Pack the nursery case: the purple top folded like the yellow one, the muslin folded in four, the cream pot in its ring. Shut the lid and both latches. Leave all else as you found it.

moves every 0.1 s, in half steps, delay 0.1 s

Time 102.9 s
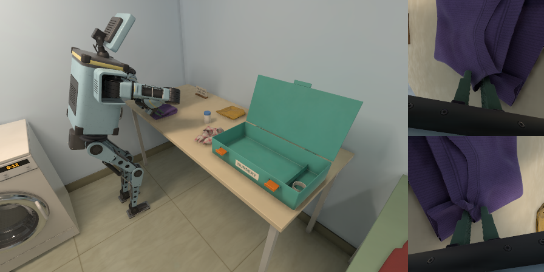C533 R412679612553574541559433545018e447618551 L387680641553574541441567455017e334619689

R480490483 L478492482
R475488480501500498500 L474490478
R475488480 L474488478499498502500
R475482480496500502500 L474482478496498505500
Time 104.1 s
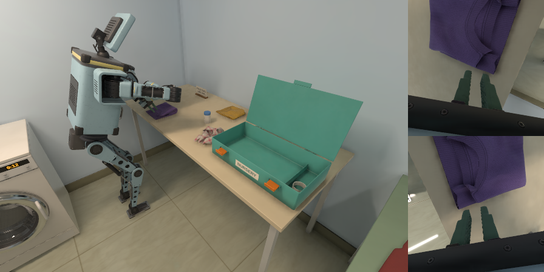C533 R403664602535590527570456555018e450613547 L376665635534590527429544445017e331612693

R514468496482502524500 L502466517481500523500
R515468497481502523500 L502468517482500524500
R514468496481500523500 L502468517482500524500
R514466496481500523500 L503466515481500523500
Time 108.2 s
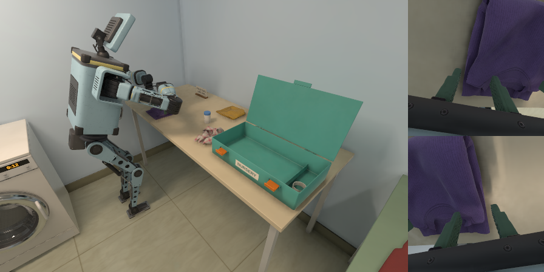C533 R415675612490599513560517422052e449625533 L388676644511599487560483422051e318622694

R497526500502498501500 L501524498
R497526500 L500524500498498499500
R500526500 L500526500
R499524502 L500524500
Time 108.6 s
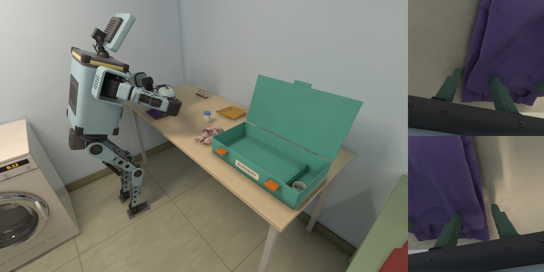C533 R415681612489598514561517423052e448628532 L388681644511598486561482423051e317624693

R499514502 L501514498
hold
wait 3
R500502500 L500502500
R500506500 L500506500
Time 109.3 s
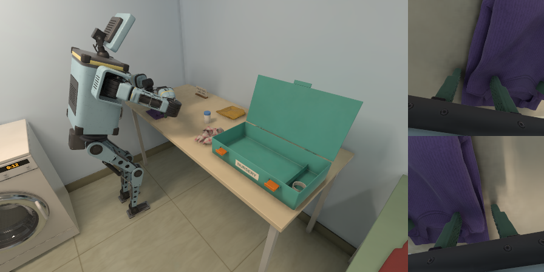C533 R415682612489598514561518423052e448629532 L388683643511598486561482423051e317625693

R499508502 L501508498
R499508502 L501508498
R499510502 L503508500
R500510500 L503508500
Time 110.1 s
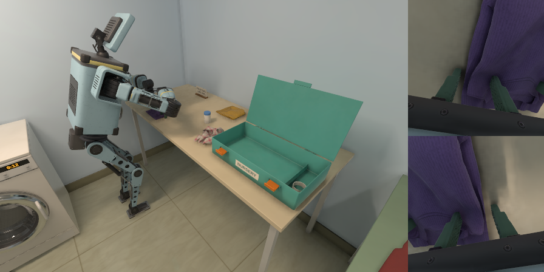C533 R415684612490599514561517423052e447629532 L388685643511599487561483422052e318626692

hold
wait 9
R495510506502502504485 L505510494497502500485
R491510511 L510510491496502499500
R491510511502500504500 L512510489
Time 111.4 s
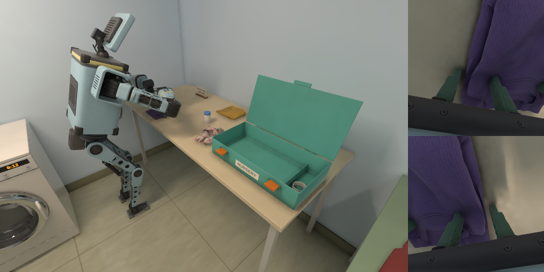C533 R414684613489598514560518422038e447630533 L389685642510598486560482422037e319626692

R495510506502500504497
hold
hold
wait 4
R494510508506498508487 L509508489489500491490
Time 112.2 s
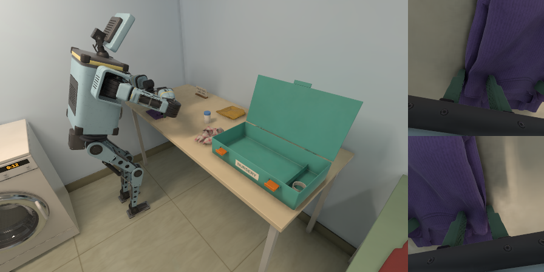C533 R414684613489598515560519422036e447630533 L389685642510598486560482422037e319627692

R490510512515498513500 L514508486482500485490
L513510485486500488490
R496510505 L510510491494500495490
R496510505502498504500 L509512492495500496490
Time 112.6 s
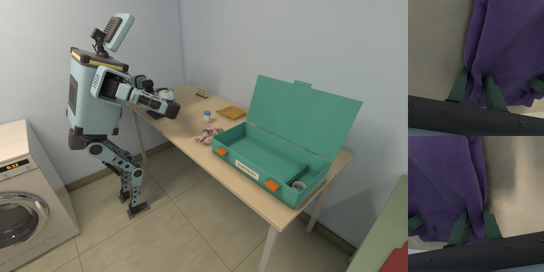C533 R413684614484597521559526424024e447631530 L390685641516596479559474424025e316628692

hold
hold
hold
hold
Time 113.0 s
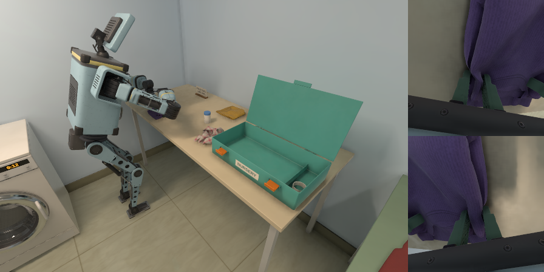C533 R413684614483596521559527424024e447631530 L391685640517596478559472424021e315628692

R502502501500500500500 L502502501500500500500
L502502501500500500503
hold
R500502500
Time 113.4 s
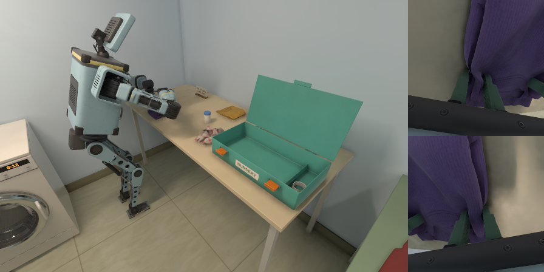C533 R413684614484596521560526424023e447631530 L391685641517596478559472424024e315628692

hold
L500502500500500500497
R500502500500500500490 L500502500500500500490
R500504500500500500490 L500504500500500500490
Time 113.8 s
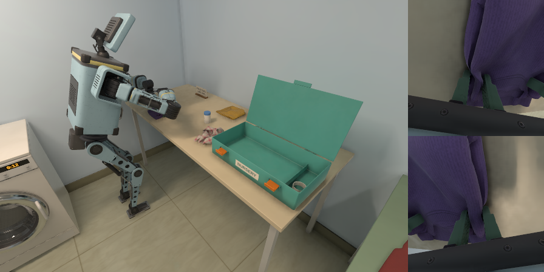C533 R413683614484596521560527424018e447631530 L391685640518596478559472424015e315628692

R500506500500500500491 L500506500500500500492
R500506500499500502493 L500506500499500502493
R500506500497500500495 L499508502500500503495
hold
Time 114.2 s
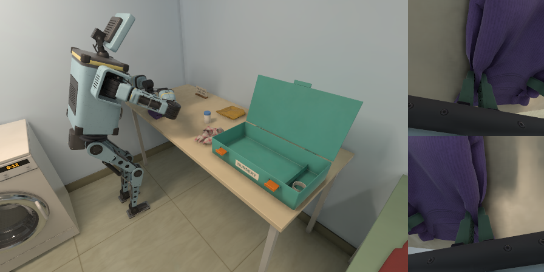C533 R412683615483596521560527424008e447631530 L391684640518596478559471424008e316628692

L497506503
hold
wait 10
R503490500500502500500 L499490502
R502472501502502501500 L500472500500500500500
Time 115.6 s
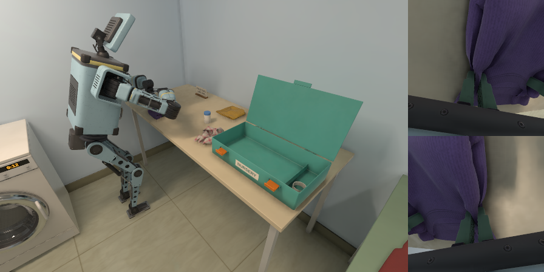C533 R412682615483596522559528424007e447631530 L391683640517596478559472424008e316628692

R502462504 L501460498498500499500
R499458504502500501500 L501458498
R498458506503500503500 L500458497497500500500
R499462504 L501460498
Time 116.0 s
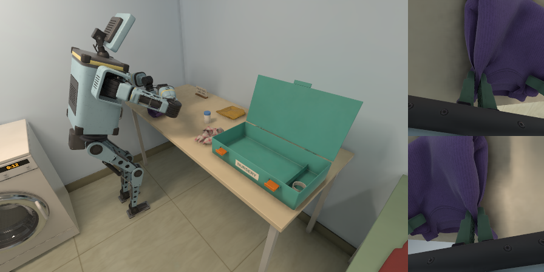C533 R412674616482595524558530424007e448628530 L391674640518595476559470425007e316624694

R499476502 L501476498
hold
L500500500
hold
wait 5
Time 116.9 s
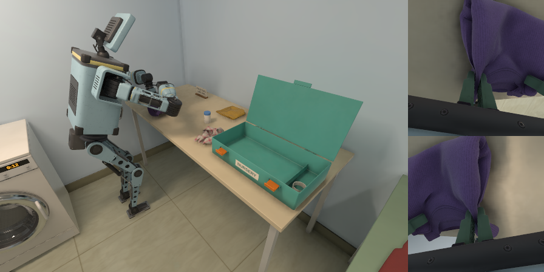C533 R412671616481595524558530425007e449627531 L391671640518595476559470425007e317623694

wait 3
R503480503501500498500 L503480503501500496500
R507460504505500497500 L505460507502500494500
R509452505505500497500 L506452508504500495500
R509454505504500495500 L505454507504500495500
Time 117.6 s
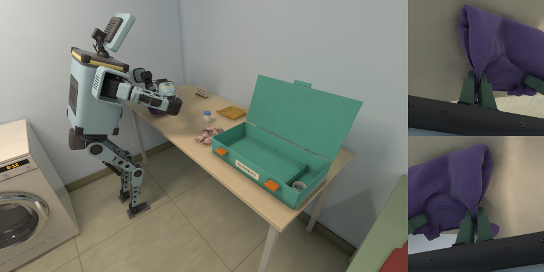C533 R413664617483595526559531425007e450624531 L392664641521595478558469424007e317620695

R508452506504500495500e509472508 L505452507502500494500e505472509
R507454504504500495500e511470506 L505452507501500496500
R507454504504500495500 L508452506504500495500
R509452505504500495500 L508452506504500495500
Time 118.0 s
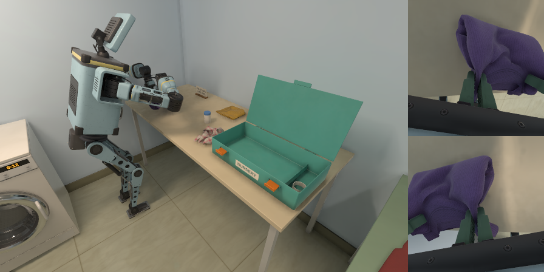C533 R415653618487595529560531426007e452618532 L394654642525595480556469424007e318615697

R509446505504500495500 L506448505504500495500
R506442505504500495500 L505442507505500494500
R506438505505500494500 L505438507505500494500
R507438504504500493500 L506438505505500494500
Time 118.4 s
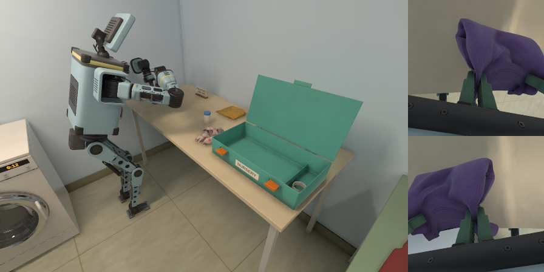C533 R417641619490594532561531427007e454612534 L395641644529594483555469423007e320609698

R508438506504500493500 L506438505505500494500
R508438506505500494500 L506438505505500494500
R509438505505500494500 L506438505505500494500
R507444504505500494500 L506442505505500494500
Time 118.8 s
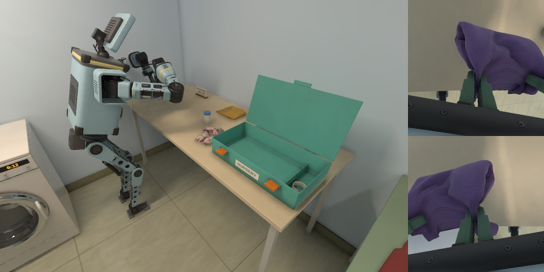C533 R419625620496593536563531429007e455605537 L397626645534593487554469421007e322602698

R503466503 L503464503e503474503
hold
hold
hold
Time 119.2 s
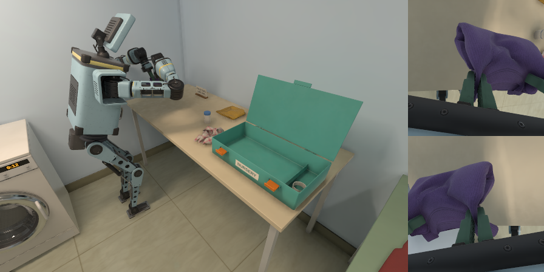C533 R419622620496593537563531429007e455603538 L397623645535593488553469421007e323599699

hold
hold
hold
hold
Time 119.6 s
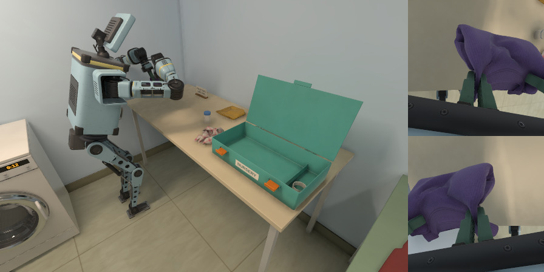C533 R419622620496593537563531429007e455603538 L397623645535593488553469421007e323599699

hold
hold
hold
hold
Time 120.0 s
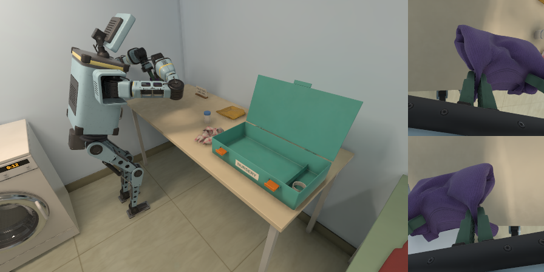C533 R419622620496593537563531429007e455603538 L397623645535593488553469421007e323599699

hold
hold
hold
R500498500
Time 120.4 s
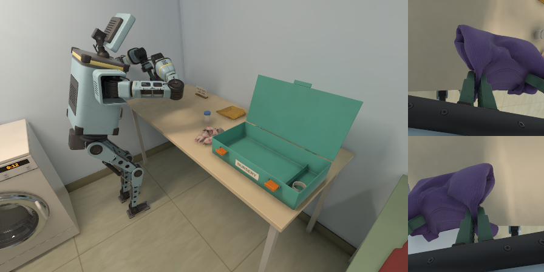C533 R419622620496593537563531429007e455603538 L397623645535593488553469421007e323599699

hold
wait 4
B500498500
B501495500
B501493500
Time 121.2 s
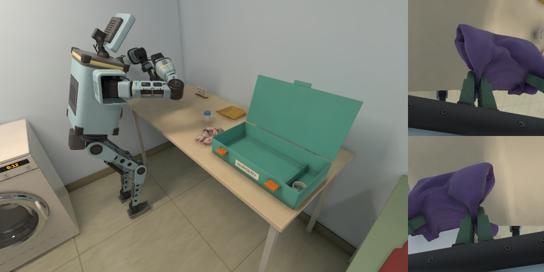C533 R419622620496593537563531429007e456602538 L397623645535593488553469421007e324599698

B501490500
R501500498 B501488500
B502486500
B502483499
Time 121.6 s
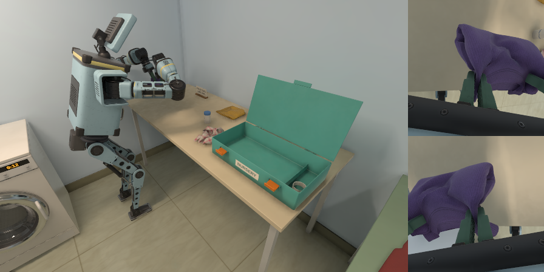C533 R422622617496593537563531429007e459603534 L401623641535593488553469421007e327599694

B502481499
B502479500
B503477500
B503475500
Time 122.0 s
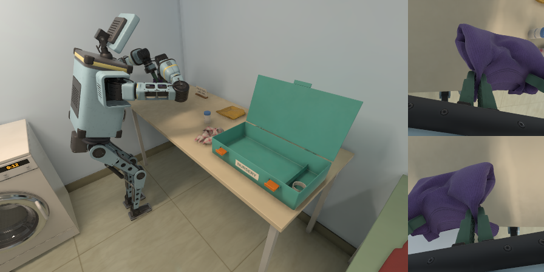C533 R429622609496593537563531429007e466603527 L408623634535593488553469421007e334599688

B503473499
B504471499
B504470500
B504468500
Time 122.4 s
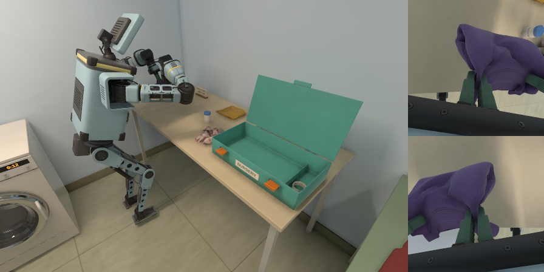C533 R439622600496593537563531429007e475603518 L417623625535593488553469421007e343599679

B504467499
B504466499
B504464500
B504463500
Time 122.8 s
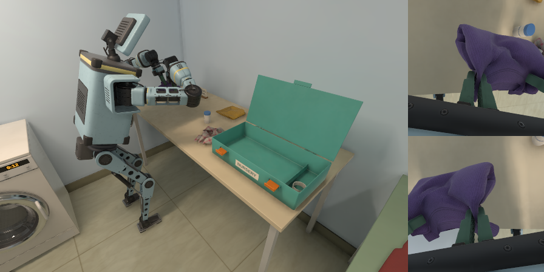C533 R448622591496593537563531428007e485603507 L427623615535593487553469421007e354599668

B504463499
B505462499
B505461500
B505461500
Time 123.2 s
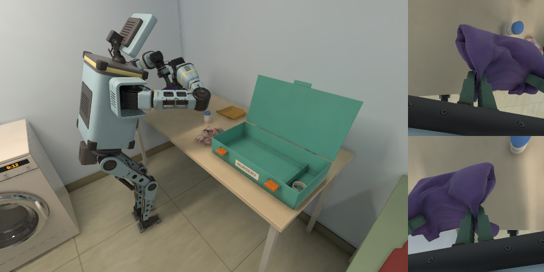C533 R460622578497593537563531428007e497603494 L438623603535593487553469421007e366599656

B504460499
B504460499
B505461499
B505461500
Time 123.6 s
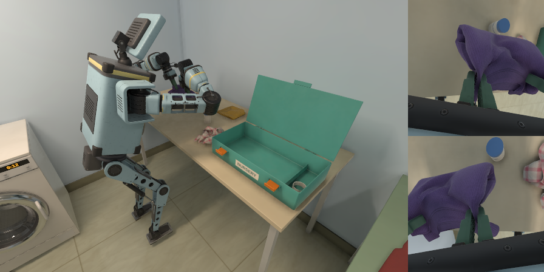C533 R472622565497593537562531428007e509603481 L451623590535593487553469421007e379599643

B505461500
B505462499
B504463499
B504463500
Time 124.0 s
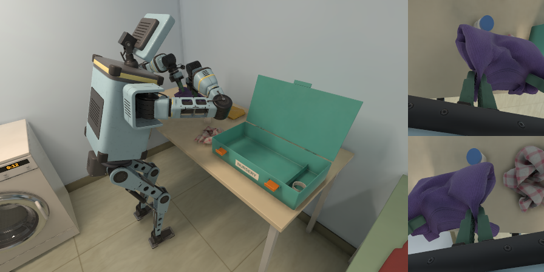C533 R486622551497593537562531428007e521603469 L465623576535593487552469421007e391599631

B504464500
B504465499
B504467499
B504468500
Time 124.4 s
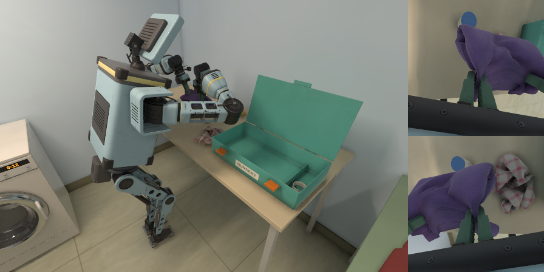C533 R496622541497593537562531428007e532603458 L475623566535593487552469420007e402599620

B504470500
B503472499
B503473499
B503475500
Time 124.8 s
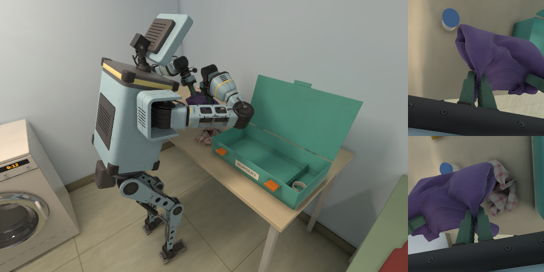C533 R505622532497593537562531428007e541603448 L484623557535593487552469420007e411599610

B503477500
B503479500
B502481500
B502484500
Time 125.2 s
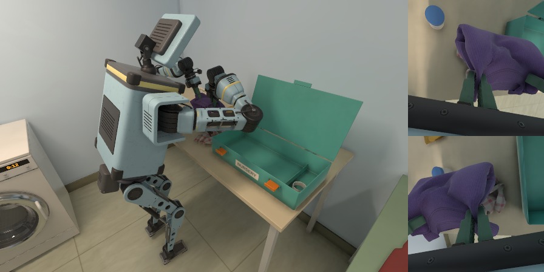C533 R512622525497593537562531428007e548603441 L491623550535593487552469420007e418599603

B502486499
B501488499
B501490500
B501493500
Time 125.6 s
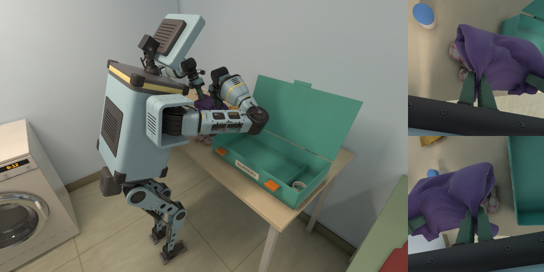C533 R517622520497593537562531428007e552603437 L495623545535593487552469420007e422599600

B500496500
hold
hold
hold
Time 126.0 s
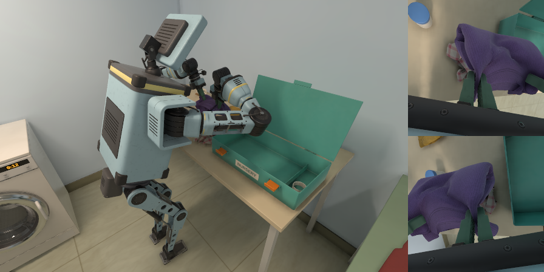C533 R517622519497593537562531428007e552603436 L496623544535593487552469420007e423599599

hold
hold
hold
hold
hold
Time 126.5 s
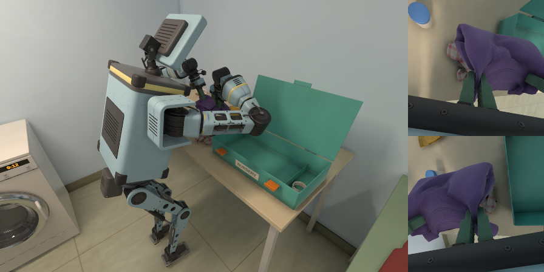C533 R517622519497593537562531428007e552603436 L496623544535593487552469420007e423599599

hold
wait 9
B500499500
B500496500
B501493500
